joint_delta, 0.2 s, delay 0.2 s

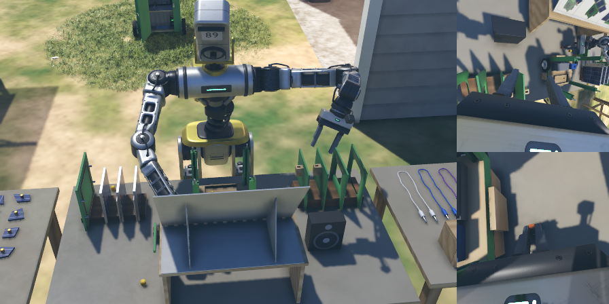R joints 72 15 -94 42 -58 62 -82, 569 -54 27, -5 57 -82, 100 8 0, 11. L joints 115 77 -95 98 -66 83 13, 446 341 328, 28 -41 -87, -23 -91 35, 57. Torso joints 478. Base. Camera 1763 -106 1334, -79 7 -61, 9 100 0

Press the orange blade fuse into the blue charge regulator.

R532618484629510503515489 L496503498503498495498500 T504 B500500500
